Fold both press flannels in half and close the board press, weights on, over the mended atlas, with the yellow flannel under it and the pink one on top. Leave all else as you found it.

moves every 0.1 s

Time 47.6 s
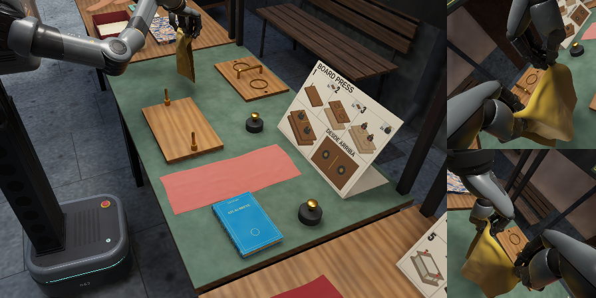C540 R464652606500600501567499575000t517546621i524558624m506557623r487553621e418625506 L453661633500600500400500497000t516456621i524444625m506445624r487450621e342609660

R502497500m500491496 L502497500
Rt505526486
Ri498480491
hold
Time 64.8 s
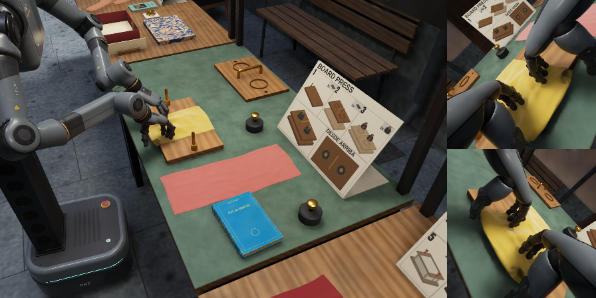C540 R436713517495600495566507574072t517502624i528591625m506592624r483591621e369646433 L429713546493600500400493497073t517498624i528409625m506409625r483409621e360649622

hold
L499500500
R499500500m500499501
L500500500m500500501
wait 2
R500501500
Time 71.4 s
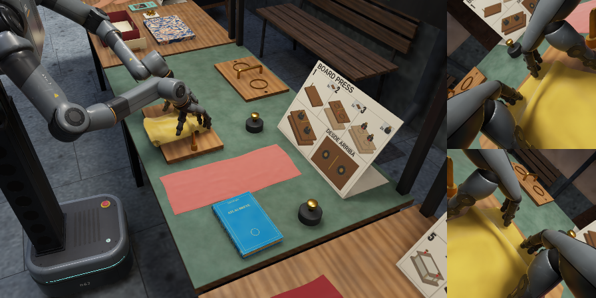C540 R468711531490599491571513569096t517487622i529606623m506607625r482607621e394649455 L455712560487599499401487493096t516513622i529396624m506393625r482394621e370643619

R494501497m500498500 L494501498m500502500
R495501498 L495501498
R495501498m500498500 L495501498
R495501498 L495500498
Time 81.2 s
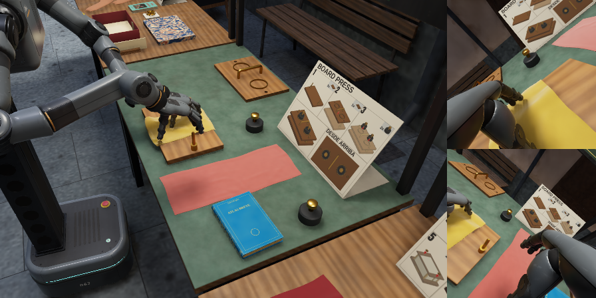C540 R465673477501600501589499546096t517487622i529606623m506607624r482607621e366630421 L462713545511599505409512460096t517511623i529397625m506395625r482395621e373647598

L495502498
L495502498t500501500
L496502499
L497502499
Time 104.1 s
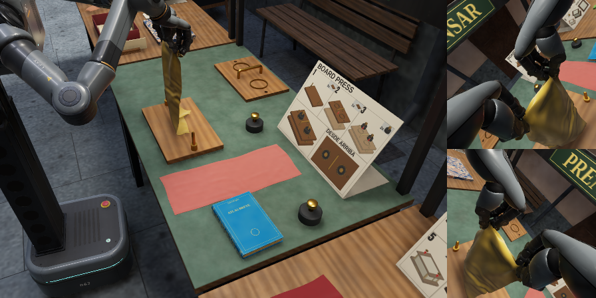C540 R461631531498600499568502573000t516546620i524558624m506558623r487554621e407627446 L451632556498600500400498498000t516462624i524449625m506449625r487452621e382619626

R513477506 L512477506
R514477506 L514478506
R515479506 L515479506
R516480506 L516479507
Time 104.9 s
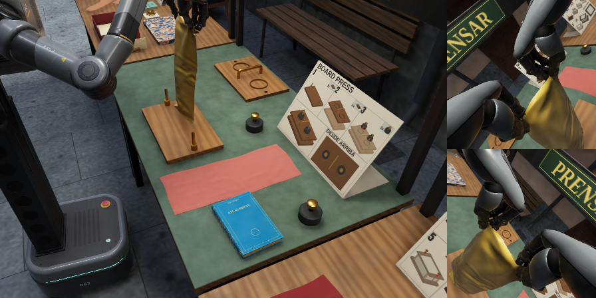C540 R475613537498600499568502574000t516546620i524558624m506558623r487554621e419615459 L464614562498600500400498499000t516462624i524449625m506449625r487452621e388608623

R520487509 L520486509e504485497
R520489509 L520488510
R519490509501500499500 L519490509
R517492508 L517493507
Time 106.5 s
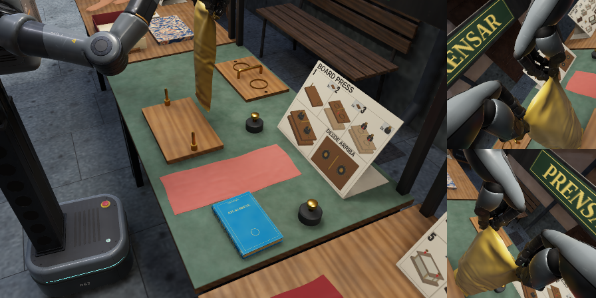C540 R490606543499600500568501574000t516546620i524558624m506558623r487554621e425606471 L479607569498600500400498499000t516462624i524449625m506449625r487452621e391598618

hold
hold
hold
hold
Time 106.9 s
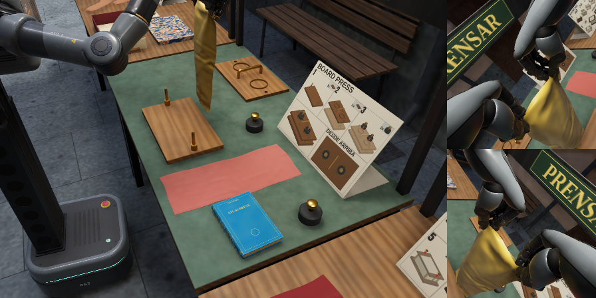C540 R490606543499600500568501574000t516546620i524558624m506558623r487554621e425606471 L479607569498600500400498498000t516462624i524449625m506449625r487452621e391598618

hold
hold
hold
hold
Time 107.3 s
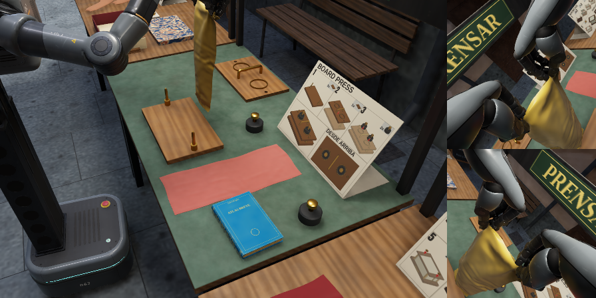C540 R490606543499600500568501574000t516546620i524558624m506558623r487554621e425606471 L479607569498600500400498498000t516462624i524449625m506449625r487452621e391598618

hold
hold
hold
hold
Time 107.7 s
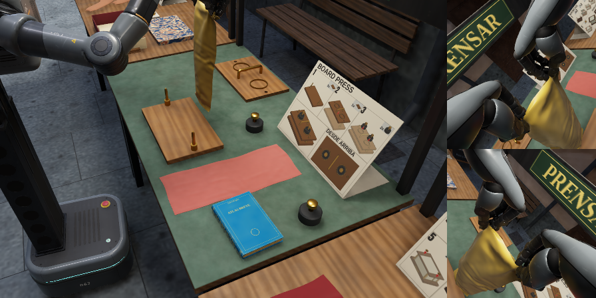C540 R490606543499600500568501574000t516546620i524558624m506558623r487554621e425606471 L479607569498600500400498498000t516462624i524449625m506449625r487452621e391598618

hold
hold
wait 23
R501500500 L500500500
L501501501
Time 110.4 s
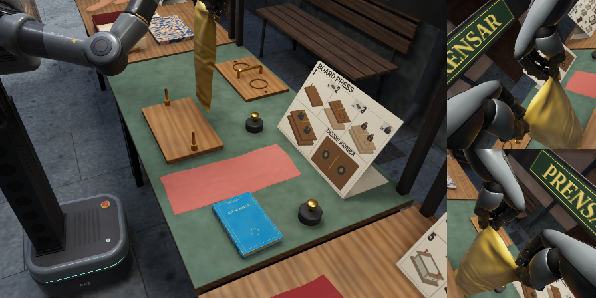C540 R490606543499600500568501574000t516546620i524558624m506558623r487554621e425606471 L479607569498600500400498498000t516462624i524449625m506449625r487452621e391598618

R502500501 L503501501
R504501502 L505502502
R506502503 L506503502
R507502504 L507504503
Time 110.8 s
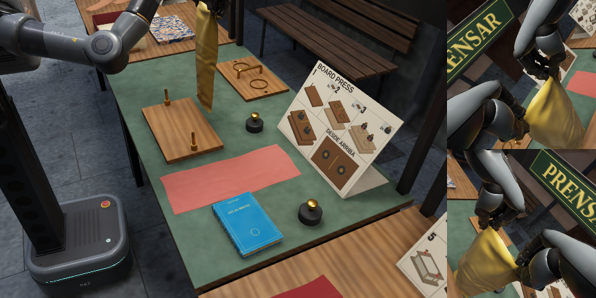C540 R492606544499600500568501574000t516546620i524558624m506558623r487554621e426606472 L481608569498600500400498499000t516462624i524449625m506449625r487452621e391598617

R509503504 L509505504
R510505504 L510507504
R510506505 L511508504
R510507505 L511509504
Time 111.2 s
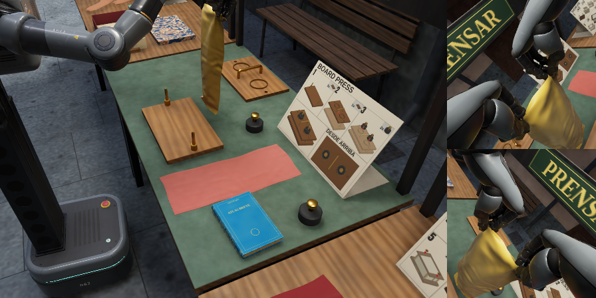C540 R496608546498600499568501574000t516546620i524558624m506558623r487554621e426605475 L486611571498600500400498499000t516462624i524449625m506449625r487452621e392598615

R510508505 L510510505
R509509504 L509512504
R507510503 L507513503
R505511502 L505514502
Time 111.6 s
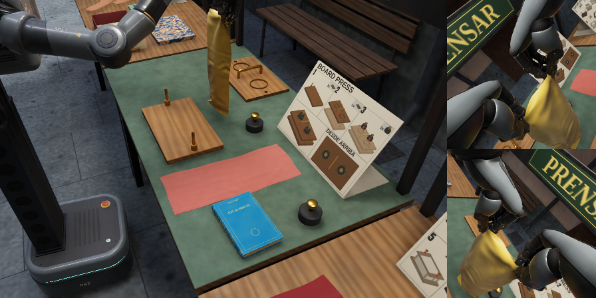C540 R500611548498600499568501574000t516546620i524558624m506558623r487554621e427605478 L489615573498600500400498499000t516462624i524449625m506449625r487452621e392600614

R503512501 L502514501
R501513500 L500515500
R499514499 L499515500
R498514499 L499515500
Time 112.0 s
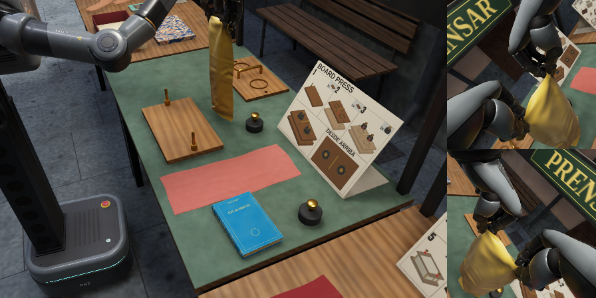C540 R501618548499600499568501574000t516546620i524558624m506558623r487554621e426608477 L490622573498600500400498499000t516462624i524449625m506449625r487452621e392603615

R498515499 L498515499
R498515500 L498515499
R498515500 L498514499
R497515499 L497514499
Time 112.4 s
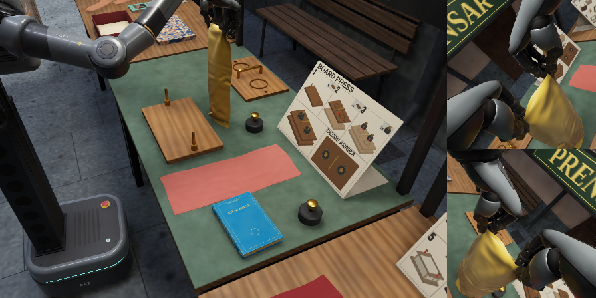C540 R500624548499600500568501574000t516546620i524558624m506558623r487554621e425612476 L490628573498600500400498498000t516462624i524449625m506449625r487452621e391607616

R494513498 L494512497e497506506
R491511496e497507490 L491510496
R488507495 L488507495
R487504494 L487504494
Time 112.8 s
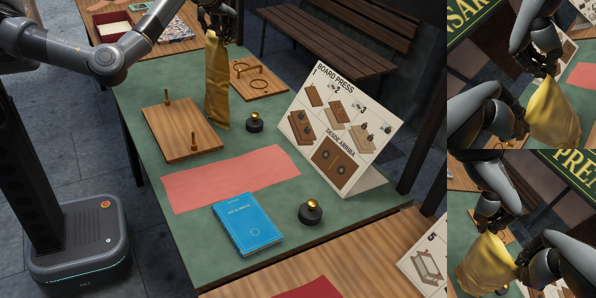C540 R497629546499600500568501574000t516546620i524558624m506558623r487554621e423615472 L487633571498600500400498498000t516462624i524449625m506449625r487452621e389610618

R486503493 L486503494
R486501494 L486502494
R486501494 L486501494
R485502494 L485501494
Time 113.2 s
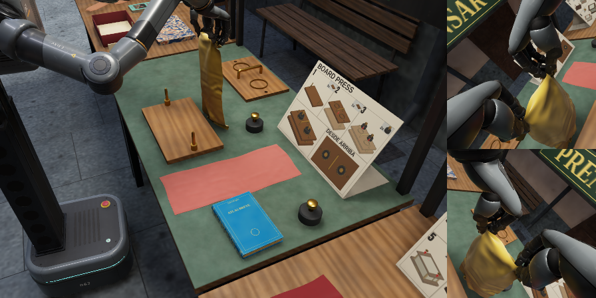C540 R491630544499600500568501574000t516546620i524558624m506558623r487554621e421618466 L481634568499600500400499498000t516462624i524449625m506449625r487452621e387613621

R485501494 L485500494
R486500493 L486501494
R486500493 L486501494
R486500493 L486500494
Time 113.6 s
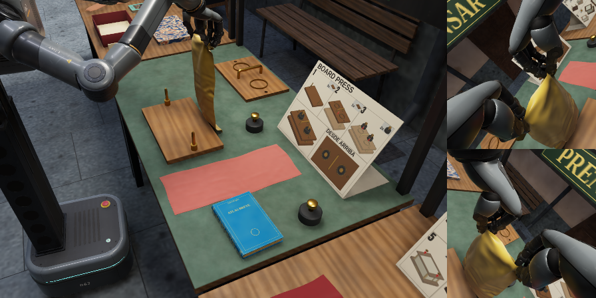C540 R485630541499600500568501574000t516546620i524558624m506558623r487554621e418621461 L474635566499600500400499498000t516462624i524449625m506449625r487452621e385615623

R486500494 L486499494
R485500494 L486500494
R485500494 L486500494
R486500494 L486500494
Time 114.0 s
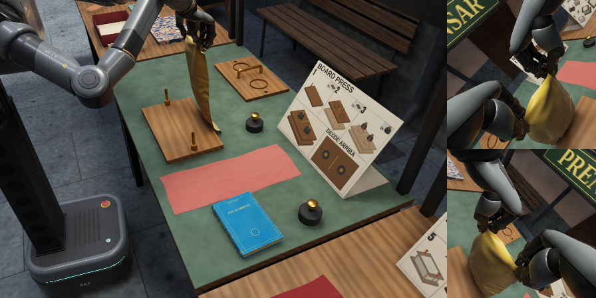C540 R479631538499600500568501574000t516546620i524558624m506558623r487554621e416623457 L468635563499600500400499498000t516462624i524449625m506449625r487452621e384617624

R486500494 L486500493
R486500494 L486500493
R487499494 L486500494
R487500494 L487499495
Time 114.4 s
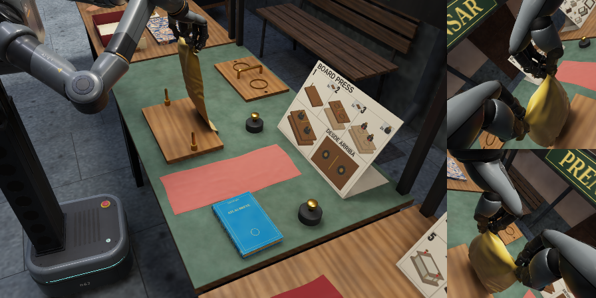C540 R473631535499600500568501574000t516546620i524558624m506558623r487554621e413624453 L462635560499600500400499499000t516462624i524449625m506449625r487452621e383619625

R489500495 L489499496
R491500496 L491500496
R493500497 L493500496
R494500498 L494500497
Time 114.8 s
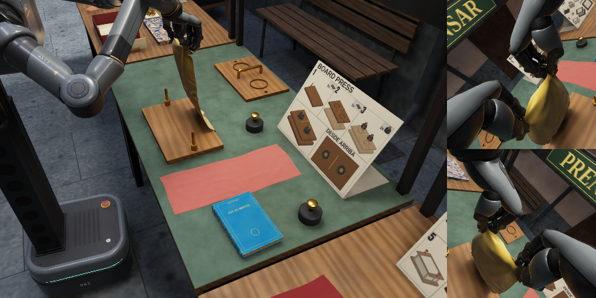C540 R469631534499600500568501574000t516546620i524558624m506558623r487554621e411625450 L459635559499600500400499498000t516462624i524449625m506449625r487452621e382620625

R496500498 L496500498
R497499499 L497500499
hold
hold
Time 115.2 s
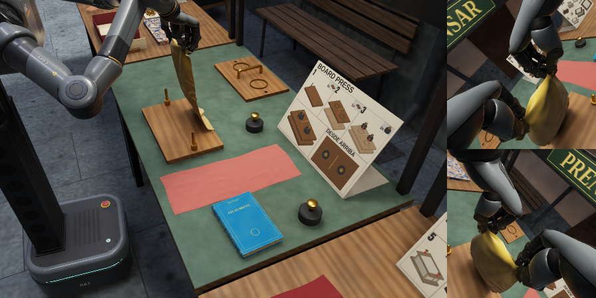C540 R467630533499600500568501574000t516546620i524558624m506558623r487554621e410625449 L457635558498600500400498499000t516462624i524449625m506449625r487452621e382620625

R500500500
hold
hold
hold
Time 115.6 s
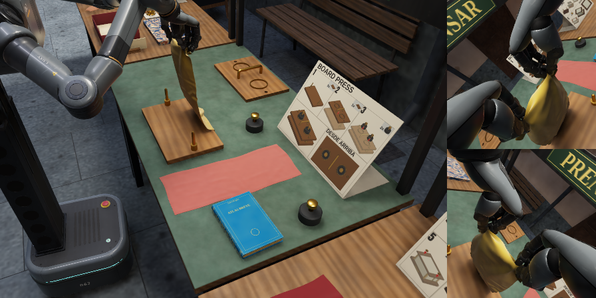C540 R468631533499600500568501574000t516546620i524558624m506558623r487554621e410625449 L457635558498600500400498498000t516462624i524449625m506449625r487452621e382620625

hold
hold
hold
hold
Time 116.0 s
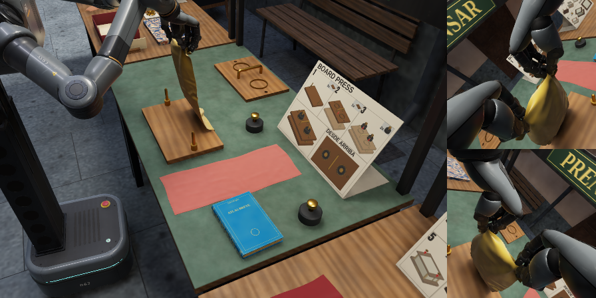C540 R468631533499600500568501574000t516546620i524558624m506558623r487554621e410625449 L457635558498600500400498498000t516462624i524449625m506449625r487452621e382620625

R499500500 L499500500
R498501499 L498501499
R497502498 L496502499
R495503498 L494503498
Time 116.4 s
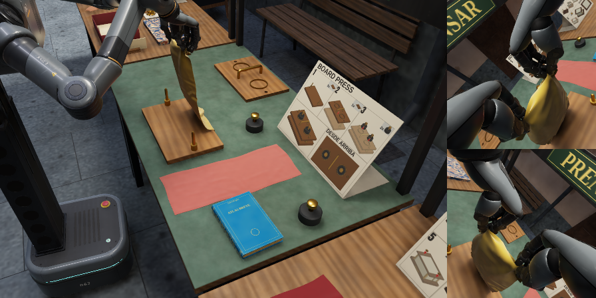C540 R467631533499600500568501574000t516546620i524558624m506558623r487554621e410626449 L457635558498600500400498499000t516462624i524449625m506449625r487452621e382620625

R493504497 L493505497
R492506496 L492506496
R490507496 L490507495
R489508495 L488508495e497503504
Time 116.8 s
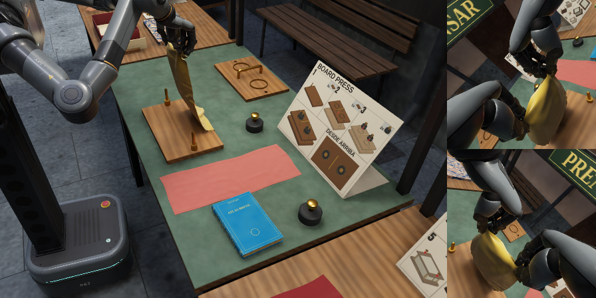C540 R463634531499600500568501574000t516546620i524558624m506558623r487554621e407627446 L453638556498600500400498498000t516462624i524449625m506449625r487452621e381623626

R487509494 L487509495
R486511494 L487510495
R487511494 L486510493
R487511494 L486511493
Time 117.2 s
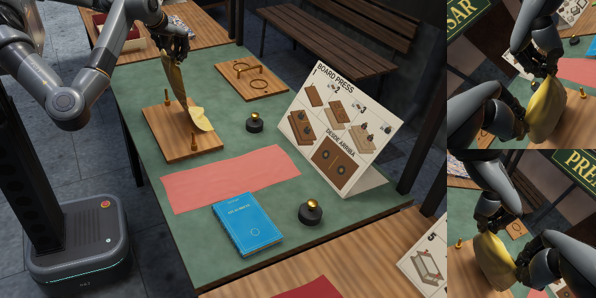C540 R459637529499600500568501574000t516546620i524558624m506558623r487554621e402630442 L448641554498600500400498498000t516462624i524449625m506449625r487452621e379625627

R488511494 L487511494
R488512495 L487512494
R488512495 L487512495
R488512495 L487513494
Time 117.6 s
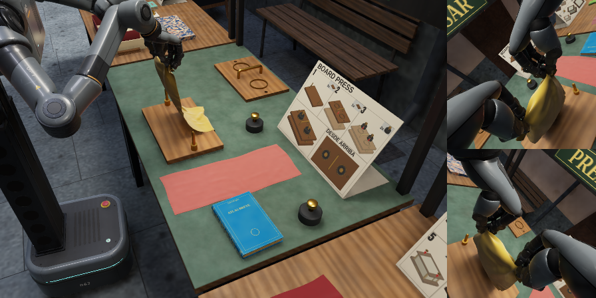C540 R453642527499600500568501574000t516546620i524558624m506558623r487554621e397632438 L442646551498600500400498498000t516462624i524449625m506449625r487452621e377628627

R488512494 L488513495
R488513494 L488513495
R488514495 L488513495
R489513495 L489513495
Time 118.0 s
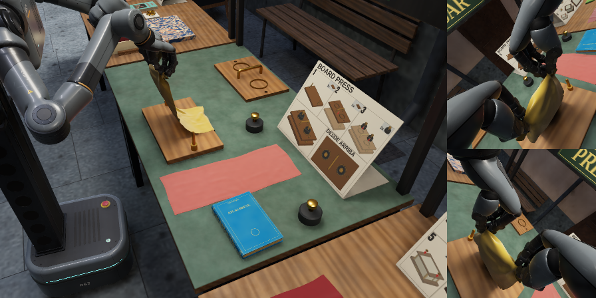C540 R448649524499600500568501574000t516546620i524558624m506558623r487554621e391634435 L436653549498600500400498498000t516462624i524449625m506449625r487452621e375632627

R489513496 L490513495
R489514496 L489514495
R489514495 L489515496
R489514495 L490514496
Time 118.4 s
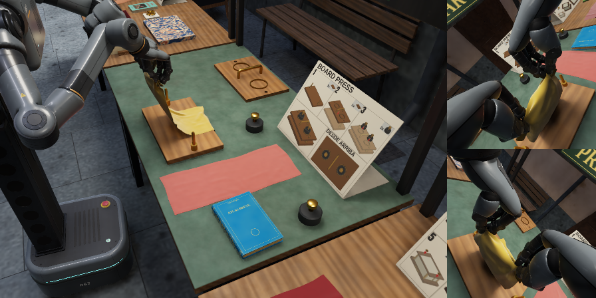C540 R443655522499600500568501574000t516547620i524558624m506558623r487554621e384636431 L432659547498600500400498498000t516462624i524449625m506449625r487452621e372635627

R490514496 L490514496
R490514496 L490514495
R490515496 L491514496
R490515495 L491515496e495503501
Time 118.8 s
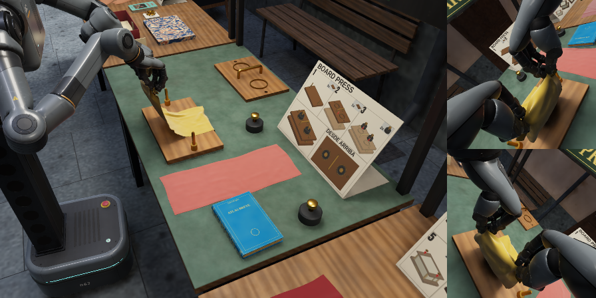C540 R439661520499600500568501574000t516547620i524558624m506558623r487554621e378637429 L428665545498600500400498499000t516462624i524449625m506449625r487452621e370638627

R491515496 L492516497e495503501
R492516497 L493516497e495505501
R495517498 L495517498
R496517498 L496518499
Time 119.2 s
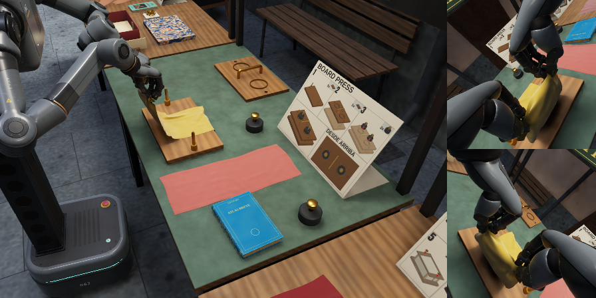C540 R435668519499600500568501574000t516547620i524558624m506558623r487554621e373638427 L425672544498600500400498498000t516462624i524449625m506449625r487452621e368640627

R497518499 L497518499
R498517500 L498518499
R500517500 L500518500
R503516501 L503516501
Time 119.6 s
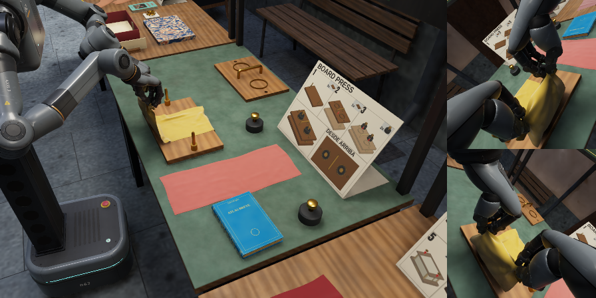C540 R435675518499600500568501574000t516547620i524558624m506558623r487554621e370640428 L424680543498600500400498499000t516462624i524449625m506449625r487452621e366642627

R509512504 L507512503
R514509506 L510509505
R515507507 L513507506
R515506507 L514505506e503495503
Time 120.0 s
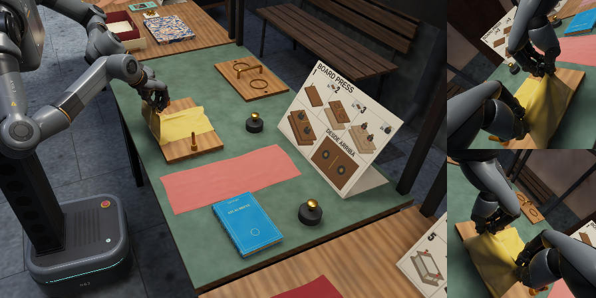C540 R440680520499600499568501574000t516547620i524558624m506558623r487554621e373642431 L428684545498600500400498498000t516462624i524449625m506449625r487452621e365642627

R515505507 L513504506
R515505507 L513505507
R515506507 L513506506
R515508507 L513507506
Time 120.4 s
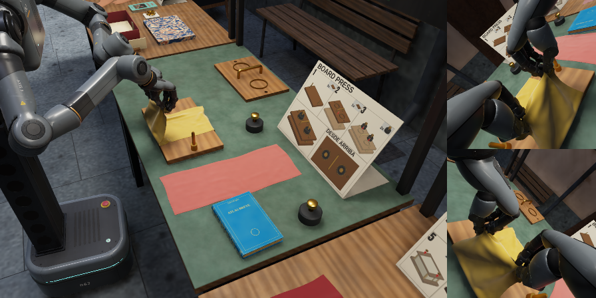C540 R446682523499600499568501574000t516547620i524558624m506558623r487554621e378644435 L433686547498600500400498499000t516462624i524449625m506449625r487452621e366641628

R515509507 L513507506
R515508506 L513507506
R514508506 L513507506
R513509506 L512508505
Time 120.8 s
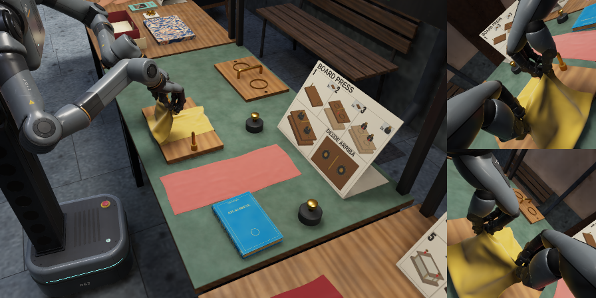C540 R453686526498600499568502574000t516547620i524558624m506558623r487554621e382646439 L440690550498600500400498499000t516462624i524449625m506449625r487452621e367641627

R513510506 L512508505
R514510506 L512508505
R514511506 L511509506
R513511506 L511509506
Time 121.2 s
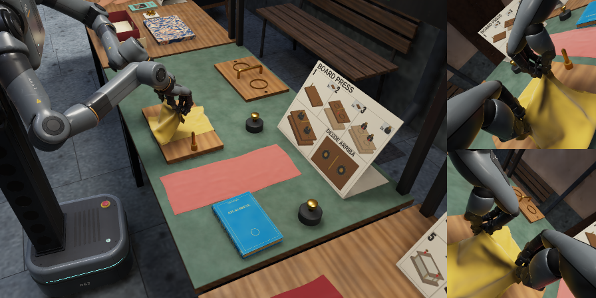C540 R458690529498600499568501574000t516547620i524558624m506558623r487554621e386647443 L444693552498600500400498499000t516462624i524449625m506449625r487452621e368641626

R511512505 L510509506e503498499
R510512505 L510509505e503498499
R510513505 L509510504e502500498
R509512504 L508510503
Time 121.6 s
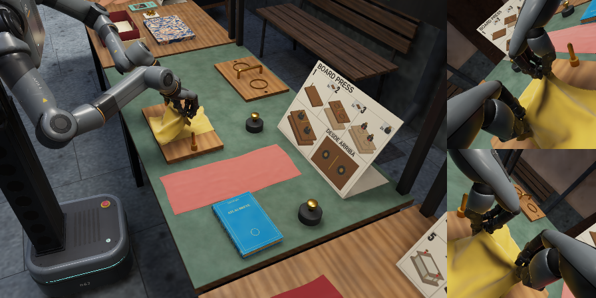C540 R463696531499600499568501574000t516547620i524558624m506558623r487554621e388649448 L449698555498600500400498498000t516462624i524449625m506449625r487452621e369640625

R507511503 L506509503
R506510502 L505507502
R505508502 L503506501
R503506501 L502505501
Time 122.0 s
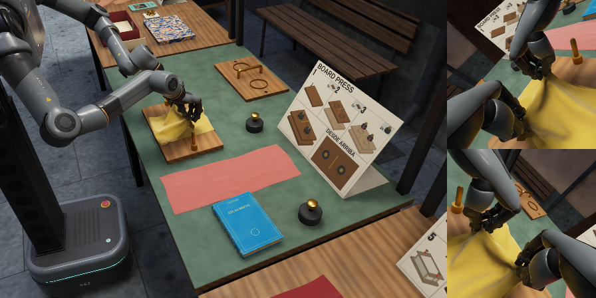C540 R466701532499600499568501574000t516547620i524558624m506558623r487554621e390650450 L452701555498600500400498499000t516462624i524449625m506449625r487452621e369641624

R502504501 L502504502
R501502501
hold
hold
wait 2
